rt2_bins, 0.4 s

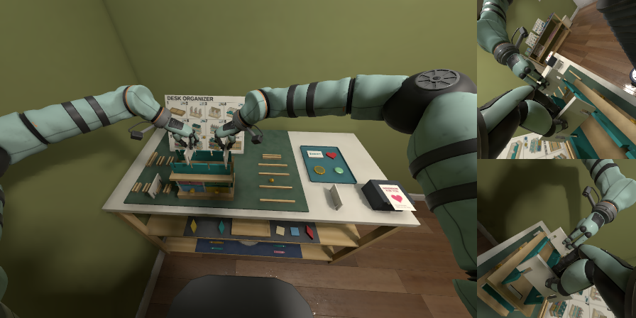R 521 66 1066, 16 4 -99, 5 100 5, 1, tips 12 31 104, 17 44 106, 4 45 105. L 522 192 1066, 17 -2 -99, -1 100 -2, 1, tips 12 -30 104, 17 -43 105, 3 -45 105. Base. Camera 110 5 1439, 69 3 -72, 4 -100 0

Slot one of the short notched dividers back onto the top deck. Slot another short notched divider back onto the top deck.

0 129 128 127 136 130 131 255 128 128 128 128 128 128 128 128 128 128 127 125 123 132 136 255 128 128 128 128 128 128 128 128 128 128 128 128
